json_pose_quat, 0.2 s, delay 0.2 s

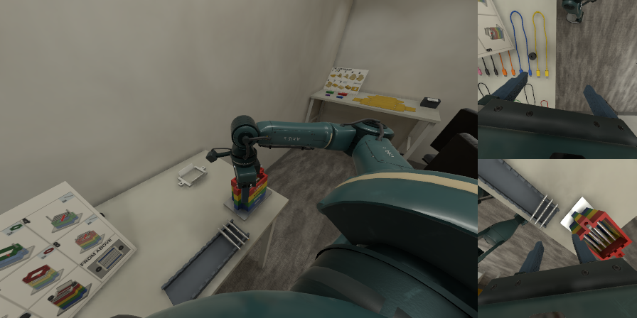R 367 -260 197, 1 0 -100, 90 -44 1, 56. L 131 459 227, 0 0 -100, -100 0 0, 110. Base. Head -36 37. Camera 99 -51 581, 64 -47 -61, -59 -81 0
{"right": {"position": [0.367, -0.260, 0.197], "rotation": [0.004, 0.847, 0.531, 0.003], "gripper": 0.056}, "left": {"position": [0.131, 0.459, 0.227], "rotation": [0.001, -0.706, 0.709, 0.000], "gripper": 0.110}, "base": [0.000, 0.000, 0.000], "head": [-0.628, 0.651]}

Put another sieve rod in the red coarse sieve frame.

{"right": {"position": [0.343, -0.196, 0.133], "rotation": [0.002, 0.956, 0.294, 0.000], "gripper": 0.013}}
